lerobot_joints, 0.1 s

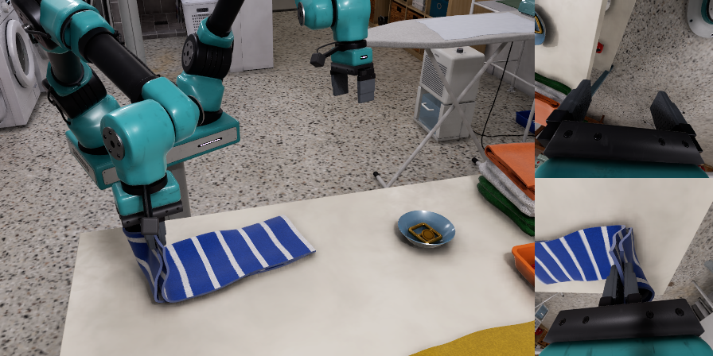R joints -3 45 70 -22 68 22, 748 -305 1004, 0 -1 -100, -17 -99 1, 6. L joints -9 24 103 -27 48 -75, 622 262 1067, 19 -3 -98, -97 17 -19, 92. Camera 1377 -511 1513, -69 48 -54, 58 81 -2
{"right_j1.pos": -3.1, "right_j2.pos": 45.4, "right_j3.pos": 69.6, "right_j4.pos": -22.2, "right_j5.pos": 67.8, "right_j6.pos": 21.9, "right_grip.pos": 7, "left_j1.pos": -9.3, "left_j2.pos": 23.6, "left_j3.pos": 103.2, "left_j4.pos": -26.6, "left_j5.pos": 48.1, "left_j6.pos": -75.4, "left_grip.pos": 98}

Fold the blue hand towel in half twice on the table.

{"right_j1.pos": -7.0, "right_j2.pos": 46.6, "right_j3.pos": 68.6, "right_j4.pos": -24.3, "right_j5.pos": 69.8, "right_j6.pos": 26.4, "right_grip.pos": 7, "left_j1.pos": -9.3, "left_j2.pos": 23.6, "left_j3.pos": 103.3, "left_j4.pos": -26.5, "left_j5.pos": 48.1, "left_j6.pos": -75.5, "left_grip.pos": 98}
